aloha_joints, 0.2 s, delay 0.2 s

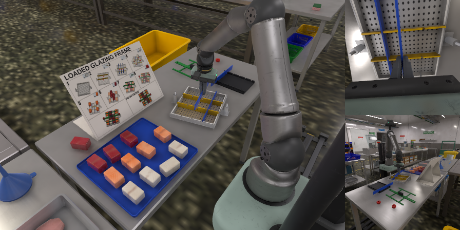R joints 38 31 8 103 -8 46 -132, 480 -272 84, 0 -3 -100, 96 29 0, 3. Torso joints 521. Base. Camera -8 547 749, 48 -58 -65, -78 -63 -1
[0.658, 0.542, 0.146, 1.794, -0.132, 0.797, -2.303, 0.03, 0.521, 0.000, 0.000, 0.000]

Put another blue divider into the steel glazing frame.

[0.631, 0.559, 0.145, 1.837, -0.140, 0.742, -2.265, 0.00, 0.521, 0.000, 0.000, 0.000]
